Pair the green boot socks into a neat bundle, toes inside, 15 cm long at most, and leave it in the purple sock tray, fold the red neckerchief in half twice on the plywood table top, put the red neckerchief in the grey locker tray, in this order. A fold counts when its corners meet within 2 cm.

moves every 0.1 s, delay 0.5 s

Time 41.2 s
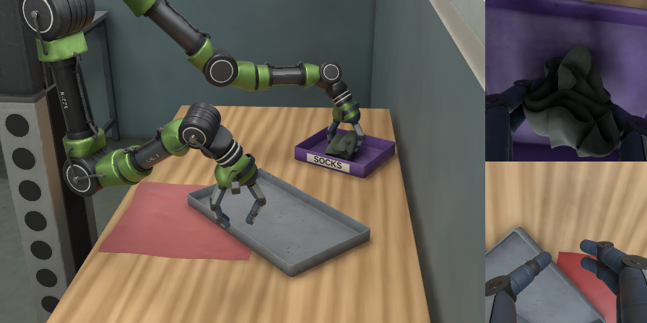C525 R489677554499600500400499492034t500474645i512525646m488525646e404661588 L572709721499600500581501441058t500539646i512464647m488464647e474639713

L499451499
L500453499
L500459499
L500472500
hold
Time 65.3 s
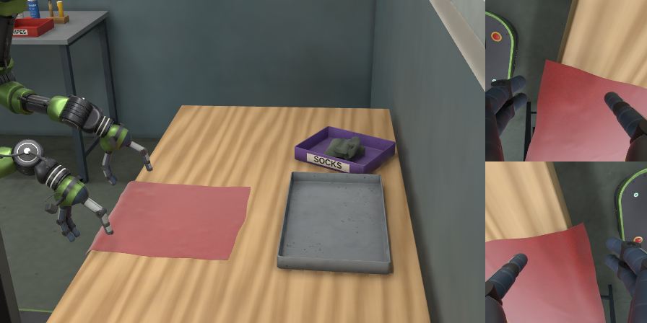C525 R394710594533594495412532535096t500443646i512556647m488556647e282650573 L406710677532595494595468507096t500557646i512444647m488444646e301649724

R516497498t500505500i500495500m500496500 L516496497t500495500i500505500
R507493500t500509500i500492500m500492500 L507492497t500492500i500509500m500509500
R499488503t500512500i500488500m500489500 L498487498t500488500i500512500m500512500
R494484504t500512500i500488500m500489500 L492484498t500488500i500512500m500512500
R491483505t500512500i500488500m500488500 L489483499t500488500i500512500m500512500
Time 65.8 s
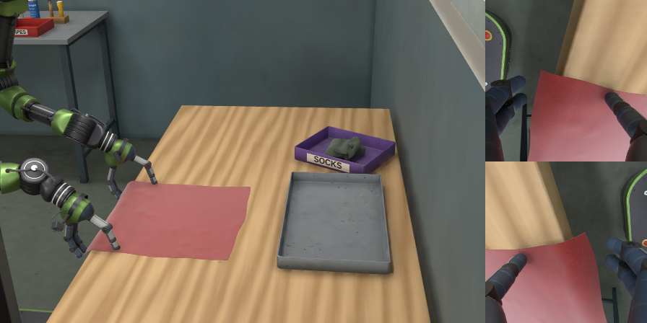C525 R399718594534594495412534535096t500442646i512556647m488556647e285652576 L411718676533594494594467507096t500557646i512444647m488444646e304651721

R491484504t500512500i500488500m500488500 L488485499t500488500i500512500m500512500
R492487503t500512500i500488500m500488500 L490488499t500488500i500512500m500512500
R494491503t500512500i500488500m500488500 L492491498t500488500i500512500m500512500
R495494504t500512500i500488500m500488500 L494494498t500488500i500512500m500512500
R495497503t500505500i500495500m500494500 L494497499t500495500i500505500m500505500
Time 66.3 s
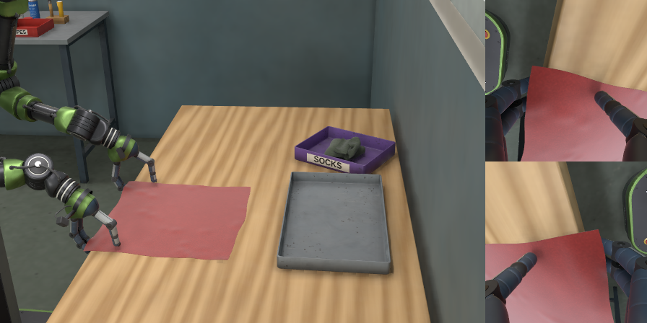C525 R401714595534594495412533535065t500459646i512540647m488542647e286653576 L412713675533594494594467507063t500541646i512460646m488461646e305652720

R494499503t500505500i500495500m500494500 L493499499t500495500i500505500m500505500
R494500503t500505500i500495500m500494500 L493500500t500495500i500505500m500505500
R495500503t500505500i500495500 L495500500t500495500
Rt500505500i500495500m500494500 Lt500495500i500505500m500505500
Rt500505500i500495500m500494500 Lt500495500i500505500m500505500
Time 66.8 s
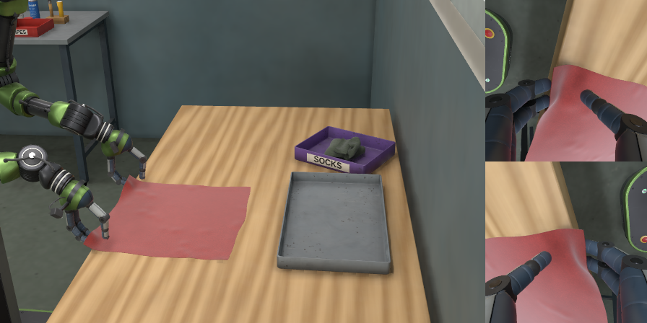C525 R398710596534594495412533535033t500475646i512525647m488526647e285652574 L409710675533594494594467508031t500524646i512476647m488476647e304650723

Rt500505500i500495500m500494500 Lt500495500i500505500m500505500
Rt500505500i500495500m500494500 Lt500495500i500505500m500505500
Rt500505500i500495500m500494500 Lt500495500i500505500m500505500
Rt500505500i500495500m500494500 Lt500495500i500505500m500505500
Rt500505500i500494500m500494500 Lt500494500i500505500m500505500
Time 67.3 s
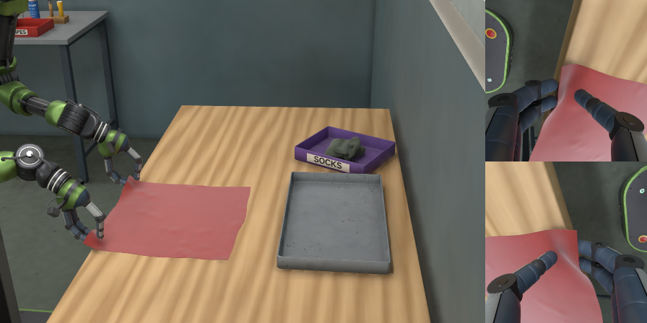C525 R396710597534594495412533535020t500481646i512518647m488518647e284651572 L407710674533594494594467508019t500518646i512482647m488483647e303649726

Rt500505500i500494500m500494500 Lt500494500i500505500m500505500
Rt500505500i500494500m500494500 Lt500494500i500505500m500505500
R501501500t500505500i500494500m500494500 L500501500t500494500i500505500m500505500
Rt500506499i500494499m500494499 Li500506500m500506500
Rt500504498i500496498m500495498 Li500507499m500507499
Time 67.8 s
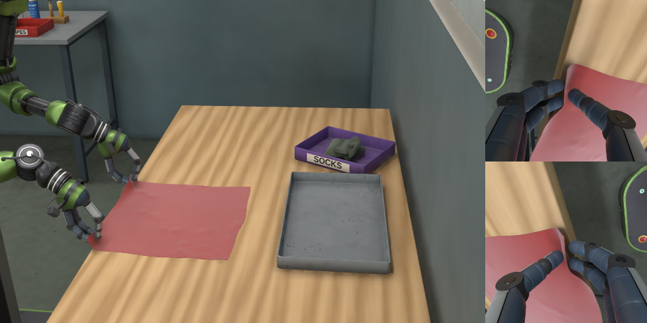C525 R396710597534594495412533535004t500489646i512511647m488509647e284651572 L407710674533594494594467508004t500510646i512489647m488490647e303649726

Rt500510495i500492496m500491495 Lt500493497i500505498m500506498
Rt500515493i500489495m500487494 Lt500487494i500509496m500509496
Rt500516493i500488495m500486494 Lt500483491i500513494m500513494
Rt500515493m500487494 Lt500483491i500513494m500513494
hold
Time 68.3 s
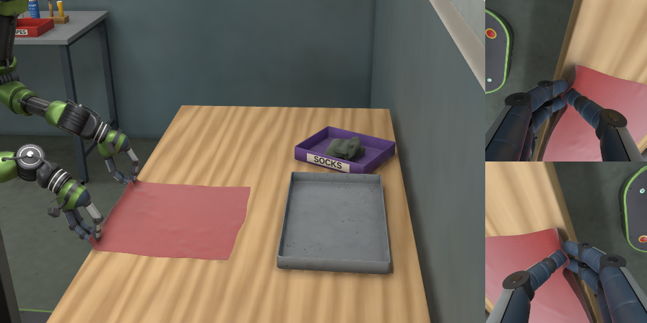C525 R397710597534594495412533535000t500493646i512505647m488504648e284651572 L407710674533594494594467508000t500506647i512494648m488495648e303650725

R504493499 L504493499
R510482497 L510482498500500501500
R520470496501500503500 L520469496500500503500
R527461495501500506500 L528460494501500506500
R536457495501500509500 L536457493502500508500
R541457494502500510500 L542458493502501510500
R547462492502500512500 L547463493502501512500
R550467491502500512500 L551468493502501512500m500512494
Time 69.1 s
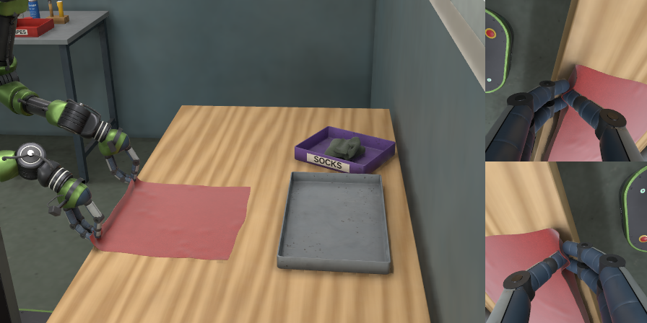C525 R398708597534594495412533535000t500494646i512504647m488503648e285652573 L408708674533594494594467507000t500504646i512495648m488496648e304650725

R554475490502500513500 L555476492503500513500
R557483490502500513500 L557483490503500513500
R559491489502500513500 L559492489503500513500
R559498489502500513500 L560499489502500513500
R558506489502500512500 L559508490502500512500
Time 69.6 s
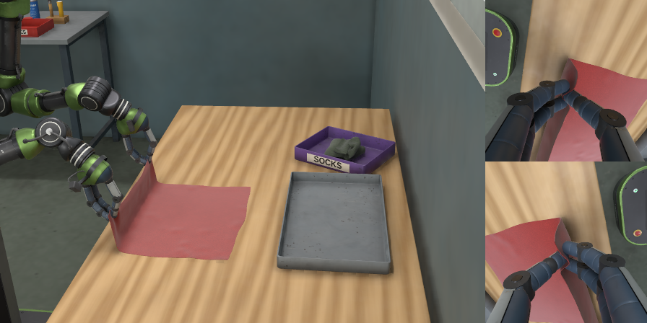C525 R414691594521598497409521536000t500494646i512504647m488503648e308660586 L425691672520598496598480507000t500504646i512495648m488496648e323660706

R557513489502500512500 L557514491502500512500
R554521489502500511500 L553521490502501511500
R550526489502500510500 L549525490502500510500
R541528491501500507500 L542526491501500507500
R532525493501501504500 L533524493501500504500
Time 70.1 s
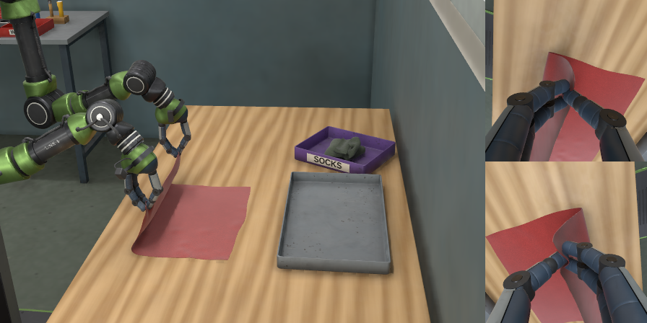C525 R435686591504600499407504536000t500494646i512504647m488503648e336661591 L446686669503600499600497506000t500504647i512495648m488496647e351661695

R520518496 L521517496
R510509498 L510509498
hold
R500500500
L499500500
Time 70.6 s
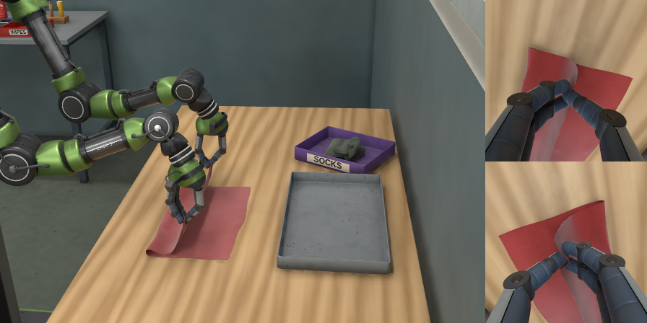C525 R458695587487599502408487536000t500494646i512504647m488503647e364653591 L468695665486599501599514506000t500504647i512496647m488496647e377654687

hold
R501502500 L501502500500500501500
R505508498500499502500 L506508498500500502500
R511515496500499503500 L511515496500500503500
R517520494501499504500 L516520494501499504500
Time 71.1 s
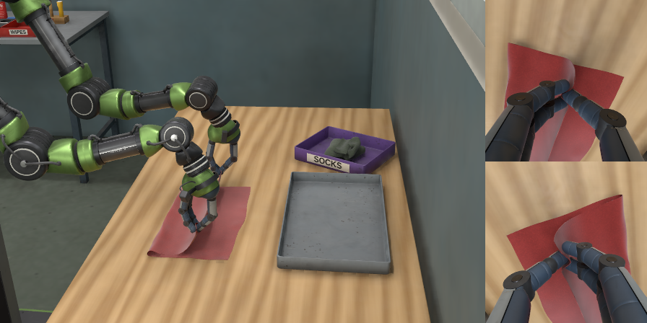C525 R463699586486599502408486536000t500494646i512504647m488503647e369650590 L474699664485599502599515506000t500504647i512496647m488496647e383651686

R521521494501499505500 L520522494501499505500
R523520494501499505500 L523520493501499505500
R523517495501499505500 L524517493501500505500
R522513496 L522512494
R519508497 L518508496
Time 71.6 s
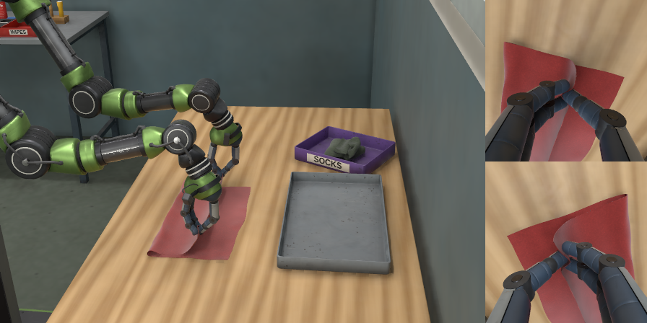C525 R465702586484599502408484536000t500494646i512504647m488503647e371649590 L476702664483599501598517506000t500504647i512496647m488496647e385650685

R512503498500500500500
R505500499500500500500 L504500499
R500499500 L500499500
hold
hold
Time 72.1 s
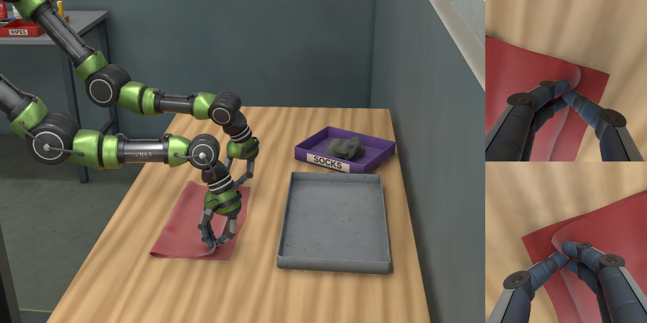C525 R475711584476597503409477534000t500494646i512504647m488503647e388637589 L486710661475597503597524507000t500504647i512496647m488496647e401637681

hold
hold
hold
R497498500
L498498500
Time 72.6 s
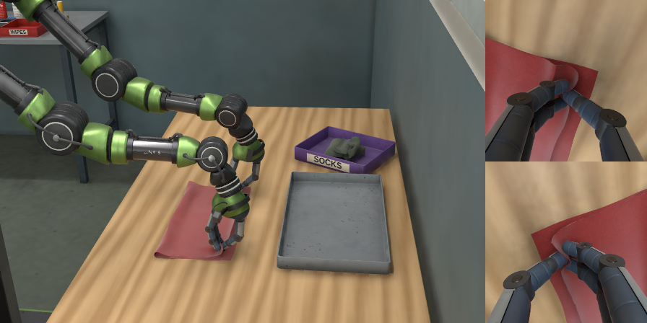C525 R478711583476597503409476534000t500494646i512504647m488503647e390634589 L488711660476597503597524507000t500504647i512496647m488496647e403636681

hold
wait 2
Rt500514493i500490495m500488494 L499499501t500485492i500511494m500511494
Rt500506496i500497497m500496497 Lt500493495i500504496m500504496
Rt500495498i500507499m500507498 Lt500506498i500494499m500494499
Rt500489499i500512500m500512499 Lt500513500i500489500m500489500
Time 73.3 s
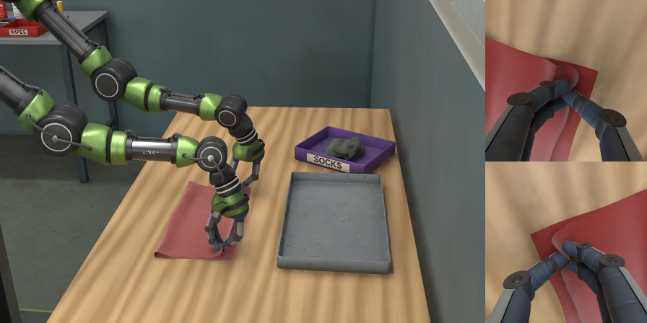C525 R477711583476597503409476534000t500494646i512504647m488503647e390635589 L488711660476597503597524507000t500504647i512496647m488496647e403636681

Rt500488501i500512501m500513500 Lt500514500i500489500m500488500
Rt500492501i500508501m500509501 Lt500509500m500492500
Rt500497500i500503500m500503500 Lt500503500i500497500
Lm500499500
R501498500t500495500i500506500m500506500 L500498500t500505500i500494500m500494500
R506496499 L506496499
R512493498t500494500i500506500m500506500 L512493497t500505500i500494500m500495500
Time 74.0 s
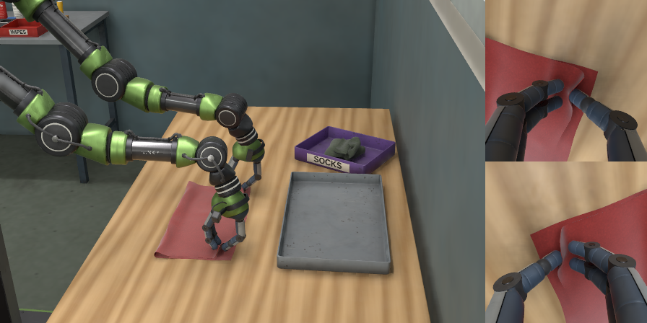C525 R477711583476597503409476534013t500484645i512515647m488514646e390635589 L488711661476597503597524507013t500516645i512486646m488486646e403636681

R516492497t500492500i500508500m500508500 L517492496t500508500i500492500m500492500
R515488497 L516489496
R509479498500500498500 L510480498500499499500
R500470499500500496500 L501471500499499497500
R487466502499500493500 L488467503499500493500
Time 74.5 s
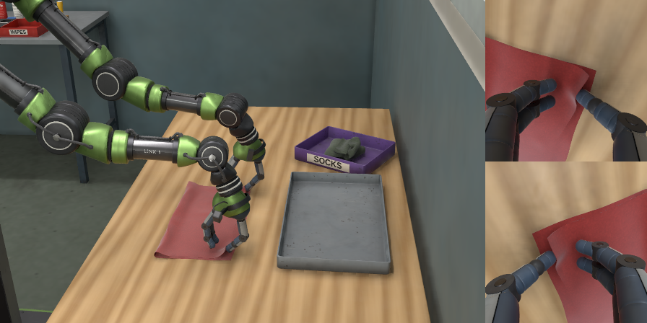C525 R479711583476597503409476534025t500478645i512521647m488521646e391634589 L489711660476597503597524507025t500522645i512479646m488479646e403635681

R477466504498500490500 L478467504498500490500
R467469506498500488500 L468469506498500488500
R458472508498500487500 L458472509498500487500
R453476509498500489500 L452477510498500488500
R453481509498500491500 L452482509499500490500
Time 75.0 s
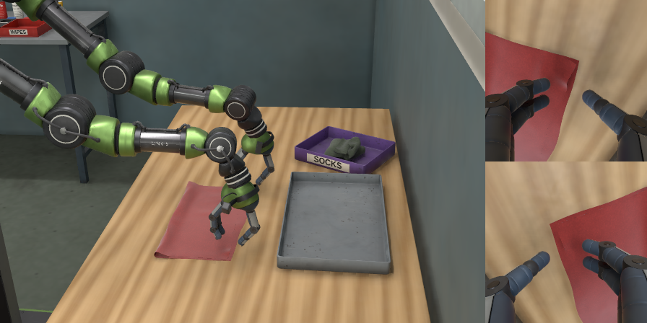C525 R484704582478598504409479534039t500471645i512528647m488528646e395630588 L495704659477597502597522507039t500529645i512473646m488472646e408630679

R462486507499500493500 L461486506499500493500
R477493504 L476492503
R490497501
hold
hold
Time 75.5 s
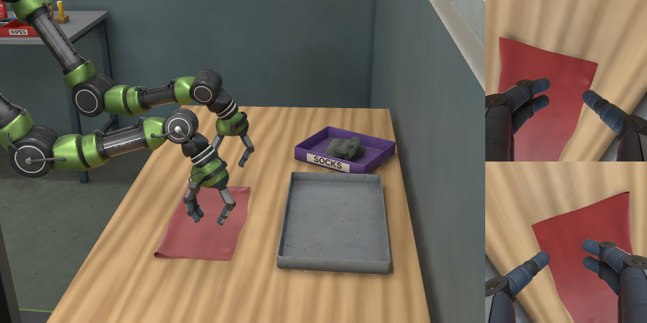C525 R467691585497600501406497535039t500471645i512528647m488528646e368651590 L479691662496600500600504507040t500529645i512472646m488472646e382651686

hold
hold
B506502500
B518506501
B531511501
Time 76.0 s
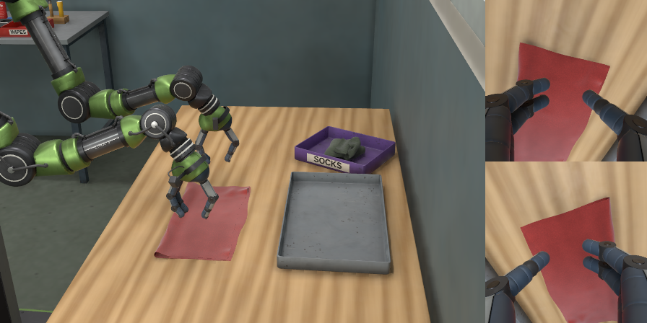C525 R462689586500600501406500535039t500471645i512528647m488528646e361654590 L473690663499600499600501507040t500529645i512472646m488472646e376654687

B540514502
B544515502
B543514502
B536512501
L494496500 B524508501
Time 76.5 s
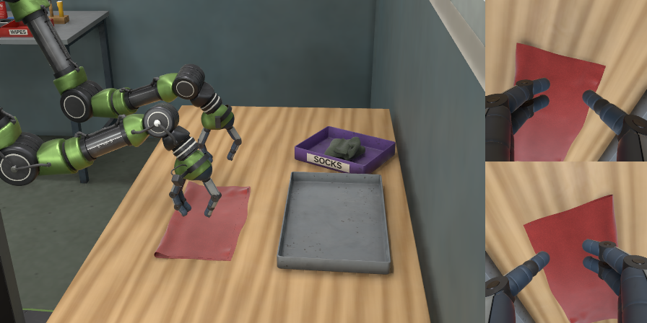C525 R468688587501600501406500535039t500471645i512528647m488528646e369654591 L478689664500600500600500507040t500529645i512472646m488472646e383654688

hold
hold
hold
hold
R503502500
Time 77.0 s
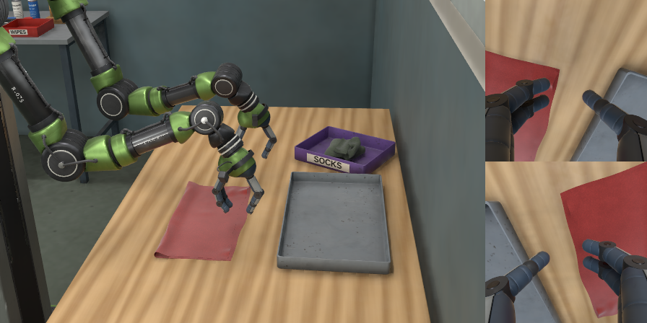C525 R490690592500600501406499534039t500471645i512528647m488528646e387654595 L500690669499600499600501507040t500529645i512472646m488472646e401654692

hold
hold
hold
hold
hold
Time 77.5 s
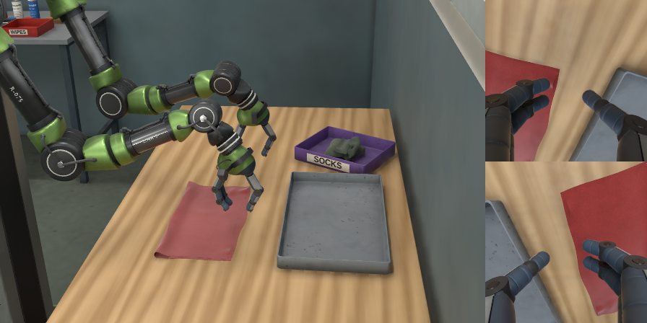C525 R489689592500600501406500534039t500471645i512528647m488528646e389654595 L500689669499600499600501508040t500529645i512472646m488472646e403654693

hold
hold
hold
hold
R498494500e501495500 L498494500e501495500
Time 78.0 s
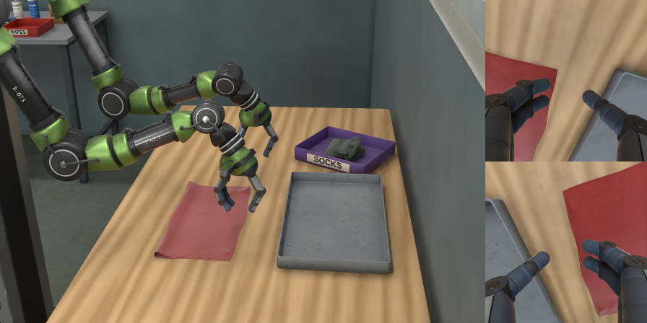C525 R490689592500600501406500534039t500471645i512528647m488528646e389654595 L500690669499600499600501508040t500529645i512472646m488472646e403654693

R498487500e501487500 L498486500e501487500
R499477500e502478500 L499477500e502478499
R499469500e503473500 L499470500e503473499
R499467500e503472500 L499467500e503472499
R499469500e503472500 L499469500e502472499
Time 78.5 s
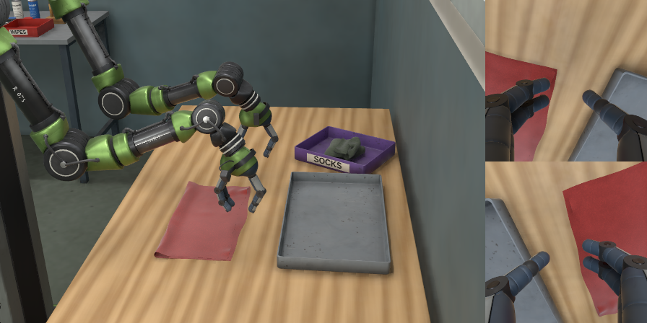C525 R490689592500600501406500534039t500471645i512528647m488528646e389654595 L500690669499600499600501508040t500529645i512472646m488472646e403654693

R499472500e502472500 L499471500e502472500
R499473500e502472500 L499473500e502472500
R499476500e501473500 L499476500e501473500
R499484501e500478500 L499484501e500478500
hold
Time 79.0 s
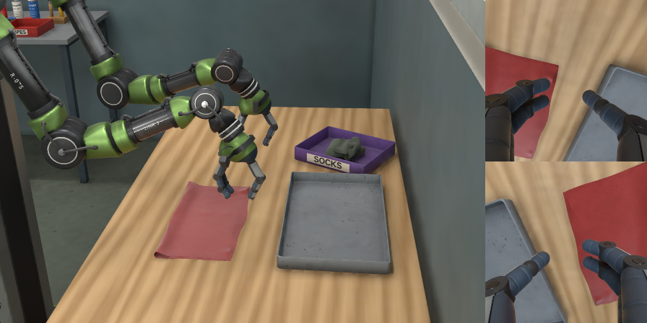C525 R490679592500600501406500534039t500471645i512528647m488528646e389646595 L500680669499600499600501508040t500529645i512472646m488472646e403646692

hold
R499499500
hold
hold
hold
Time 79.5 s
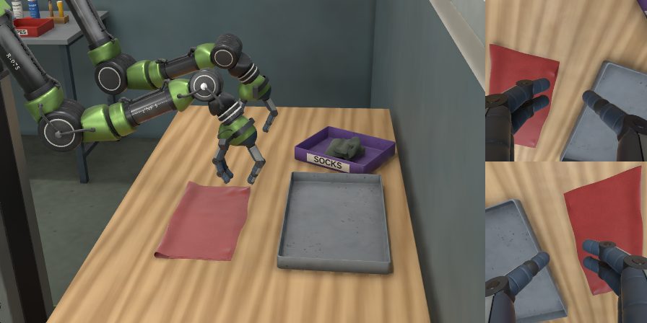C525 R490670592500600501406500534039t500471645i512528647m488528646e389635595 L500670669499600499600501507040t500529645i512472646m488472646e403636692

R496501501500503500500 L495502490493493503500
R493504501500507500500t500498500i500502500m500502500 L491506479485485506500t500502500i500498500m500498500
R489507502500511500500 L487509468477476510500
R487509502500514500500 L486509461473470512500
R486510503500516500500 L487507457470465515500
R485511503500517500500t500497500i500503500m500503500 L490505455470461516500t500503500i500497500m500497500
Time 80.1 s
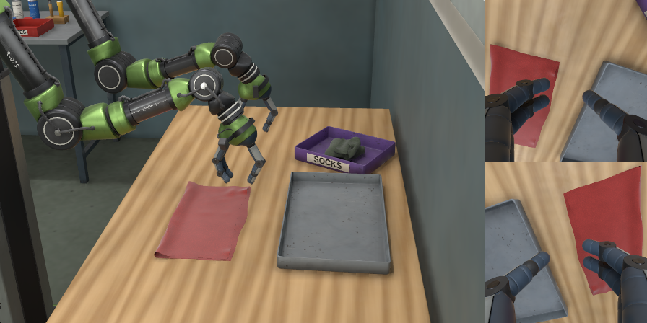C525 R490670592500600501406500534039t500471645i512528647m488528646e389634595 L500670669499600499600501508040t500529645i512472646m488472646e403634693

R485511502500518500500 L493502458471459518500
R485511502500518500500 L495501461472457519500
R485512502500518500500 L499499465474456520500
R485512502499518500500t500497500i500503500m500503500 L501500469476455522500t500503500i500497500m500497500
R485512503499518500500 L505500475479455523500
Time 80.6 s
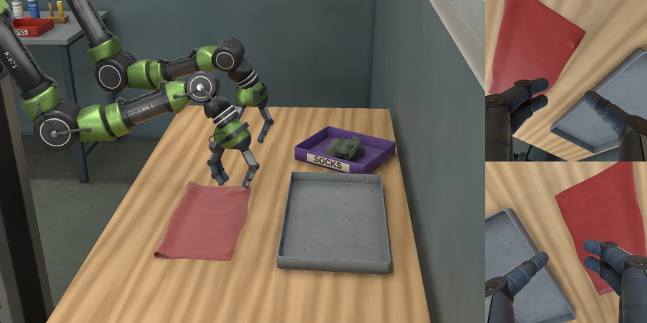C525 R485673592500600501413500550043t500469645i512530647m488530646e385636596 L496674653492593463589523540043t500531645i512470646m488470646e404634692

R485512503500518500500 L507502480481455524500
R485512503500518500500 L508503486484454524500
R484512503500518501500t500497500i500504500m500504500 L508506491486454525500t500503500i500496500m500497500
R484512503500518501500t500497500 L507509496489454526500t500503500
R484511503500518500500 L506512500491454527500
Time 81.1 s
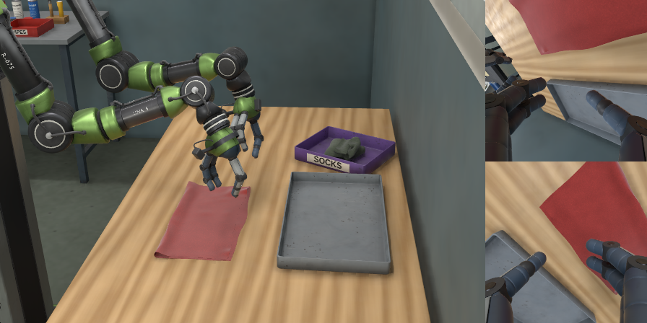C525 R480678593500600501427500569049t500466645i512532647m488532646e382637597 L495673638503572431548560565049t500534645i512468646m488467646e404634692

R485511503500518500500i500501500m500501500 L503515505494454528500
R484511503500518500500 L499517509496454529500
R484512503500518501500 L494520513499454530500
R483512502500518501500 L489523515501455531500
R484512502499518500500 L483524517504456531500
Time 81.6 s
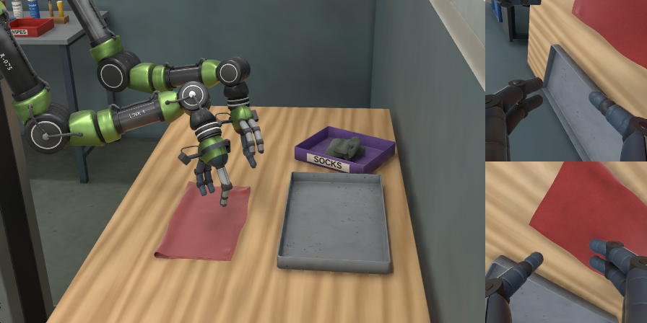C525 R473684594500600500450500587058t500462645i512537647m488537646e379638598 L500676632532560427473580554058t500538645i512463646m488464646e406633691

R484512502499518500500 L477525519506456532500
R484512503500518500500 L471524521509457533500
R484512503500518500500 L467522521511458533500
R485512503500518500500 L463518521513461533500
R485511503500517500500 L461515519514464532500
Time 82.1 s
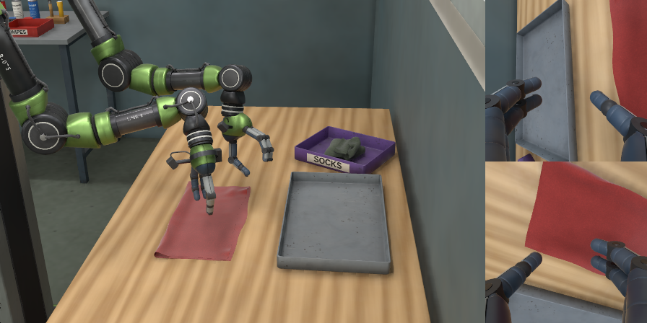C525 R467689595500600500474500597059t500462645i512538647m488538646e377638598 L500684636545574451419558513059t500538645i512462646m488463646e407632690

R487510502500516501500 L462510517514469529500
R488508502500513501500 L466506514512474524500
R492505501 L477502510509483516500
R495502501500504500500
L495499502
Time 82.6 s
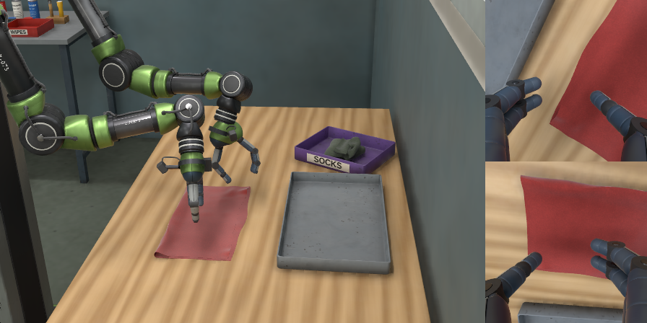C525 R461694596501600500500500600059t500462645i512538647m488538646e376639599 L487694645525596485409517463059t500538645i512462646m488463646e407632690

hold
hold
hold
R499512501 L499512501
R499525502500499500500 L498525502
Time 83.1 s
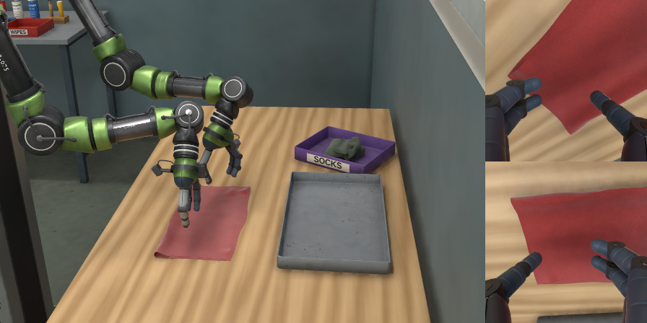C525 R457697597500600500514500599059t500462645i512538647m488538646e375639599 L476697650500600501420501439059t500538645i512462646m488463646e408631689

R499537503 L498537503
R500540503 L499540503500499500500
R500535501 L499535502
R500526500501499500500 L499527502500498499500
R503515500501494499500 L493515503499495499500
R506506501500489499500 L485507506500489499500
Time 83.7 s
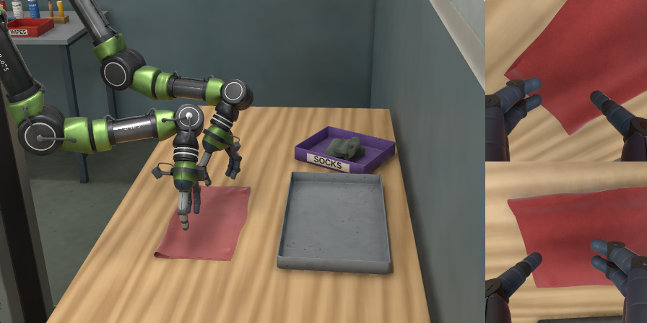C525 R457700597500600500514500599059t500462645i512538647m488538646e375639599 L476700650499600501421500439059t500538645i512462646m488463646e409631689

R509503502500483500500 L476504510500484500500
R512503503500479500500 L472504512500479501500i500500501m500499501
R515503505500477500500 L469504512500477501500t500501501
R515502507500476500500m500501501 L467504511500476501500t500502501
R516502508500476500500 L466504509500476501500
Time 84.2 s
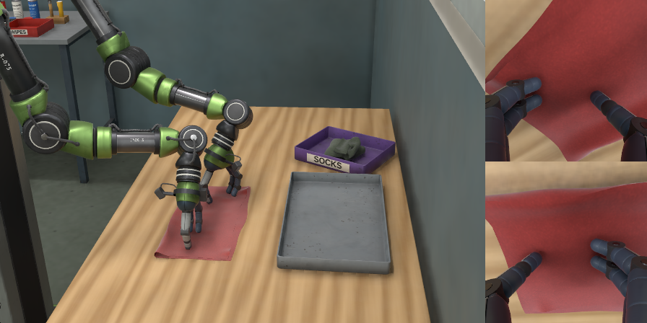C525 R458713598500600501510500599059t500461645i512537646m488537646e378638599 L475713651500600501423501436059t500538645i512462646m488463646e409631689

R516502510500476499500m500502501 L466504507500476501500
R516502511500476499500 L467504506500476501500
R515502513500476499500i500501501 L468503504500477501500
R514502514500477500500t500499501m500503501 L468503503500477501500
R513502515500477500500 L468503502500477501500
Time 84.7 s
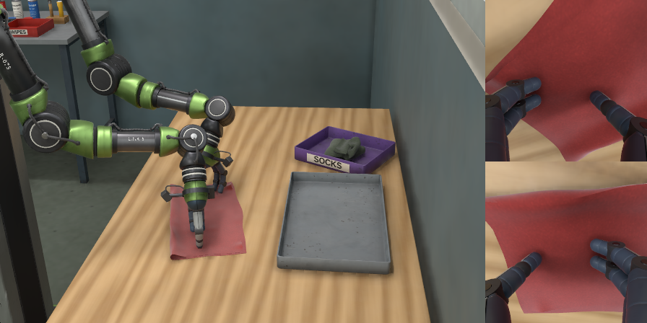C525 R463713599499600500481499598058t500461645i512537646m488537646e379638600 L464713655500600501445501417059t500538645i512462647m488462647e391638696

R513502517500476500500i500502500 L468504500500476501500i500501500
R513503519500476499500 L469504498500476501500
R512503521500476499500 L470504497499476500500
R511503522500476500500 L471504496500476500500t500502500m500501500
R510503523500476500500m500503500 L472504495500476500500
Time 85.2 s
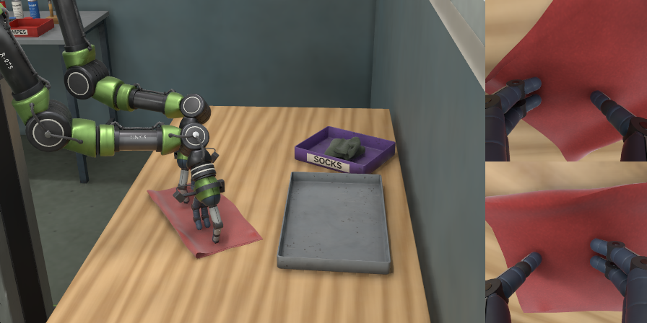C525 R470713604499600500449499586059t500461646i512537647m488537647e380637601 L452713657500600501475501403060t500539646i512462647m488462647e374641701

R509503523500476500500 L473504493500476501500
R507503524500476500500 L474504492500477501500t500501500m500500501
R506503525501476500500 L475504491500477501500
R505503527501476500500i500501500 L477504490500476501500m500499501
R504503527501477500500 L478504489499476500500
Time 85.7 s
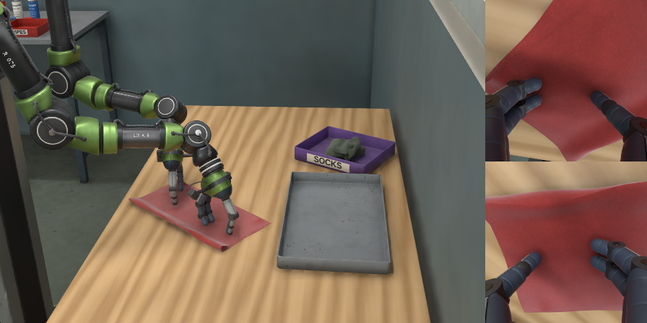C525 R476713612500600500424500565059t500461646i512538647m488537647e382636602 L441713655500600501509501400060t500539646i512463646m488463646e360641707

R502502526500478500500t500500499 L480504489499478500500t500500501i500499501
R501501523500481500500 L482503490499481500500
R500494517501487500500 L488496493499487500500
R499484509501493500500 L492487496m500499500
R499472504i500499500m500501500 L496474498t500500499
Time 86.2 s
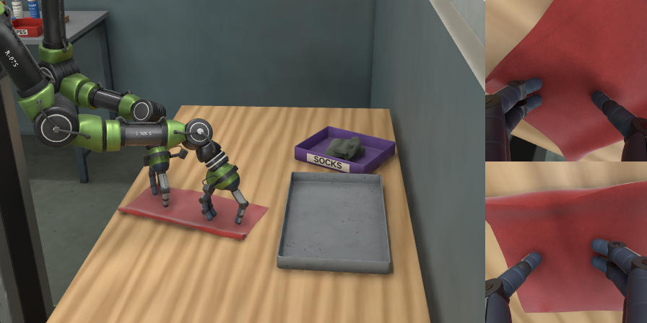C525 R479713621500600500408500539060t500461646i512538647m488538647e383636604 L433713652499600501539501408060t500540645i512463646m488463647e354640712

R499463501m500499500 L497463499500499500500t500499499
R498460501m500498500 L497460500i500500499
R499462501 L498463500
R499474501 L499475500
hold
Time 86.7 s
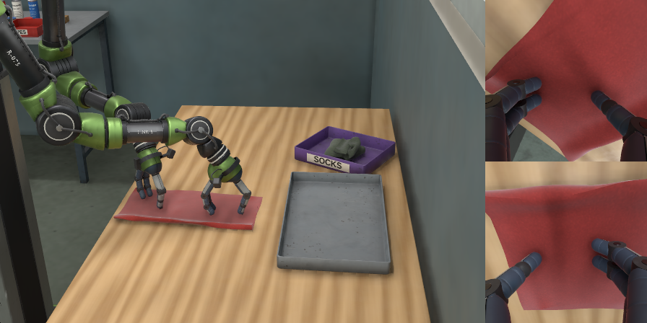C525 R480712629499600500401499516061t500461645i512539647m488540647e383636605 L427712649499600500560501420060t500540646i512462647m488462647e352640717

hold
L499499500
R499499499
hold
hold
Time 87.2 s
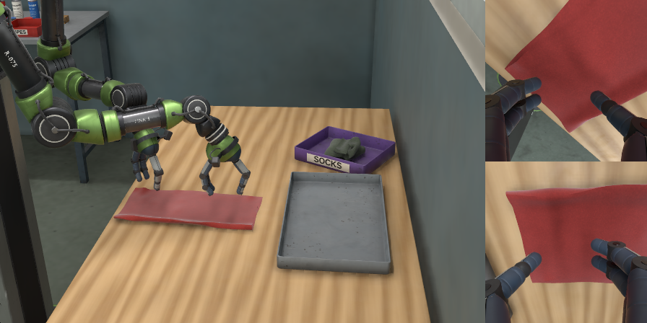C525 R479697630500600501401500515060t500461645i512538647m488538647e381637604 L427698648499600500560500420060t500539645i512462646m488462647e351639718

hold
R500500499
hold
hold
L499500499
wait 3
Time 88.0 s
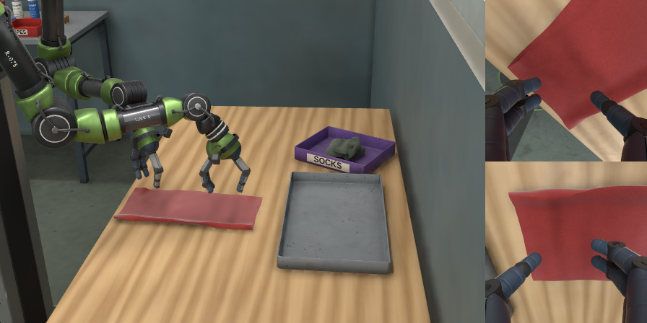C525 R479696630500600501401499515060t500461645i512538647m488538647e381637604 L427697648499600500560501420060t500539645i512462646m488462647e351639718

R495499500 L506499505504508494500
R491499499 L514497511509516488500
R487498497 L523494516515526481500
R484497496 L529491519519531477500
R481497494 L533487519522536474500
R480497493 L536484518524538473500
R479497492 L537480514525540473500
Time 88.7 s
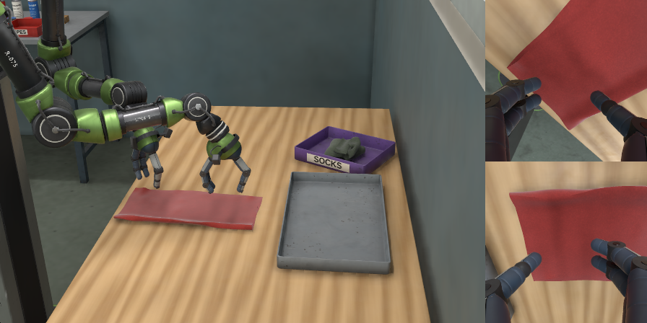C525 R480696630500600501401499515060t500461645i512538647m488538647e381637604 L427697648500600501559501419060t500539645i512462646m488462647e351639718

R479497491 L536476511525540473500
R478497491 L533474508526541473500
R478497490t500497501i500503500m500503500 L530473504526541473500t500503500i500497500m500497500
R478496489 L526472499526541474500
R479496488499501500500 L522472494527541474500t500503500
